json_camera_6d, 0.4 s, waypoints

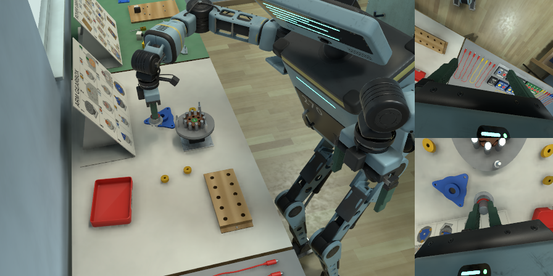R -184 -87 1484, 4 72 69, 23 66 -71, 19. L 303 95 863, 3 72 69, 49 59 -64, 110. Base. Camera 1894, -4 -72 -69
{"right": {"position": [-0.184, -0.087, 1.484], "rotation": [0.972, -0.191, 0.139, 0.232, 0.663, -0.712], "gripper": 0.019}, "left": {"position": [0.303, 0.095, 0.863], "rotation": [0.871, -0.359, 0.336, 0.491, 0.588, -0.643], "gripper": 0.110}, "base": [0.000, 0.000, 0.000]}

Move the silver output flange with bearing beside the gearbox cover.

{"right": {"position": [-0.181, -0.041, 1.528], "rotation": [0.972, -0.188, 0.142, 0.232, 0.661, -0.714], "gripper": 0.000}, "left": {"position": [0.304, 0.094, 0.862], "rotation": [0.871, -0.360, 0.335, 0.491, 0.587, -0.644], "gripper": 0.110}, "base": [0.000, 0.000, 0.000]}
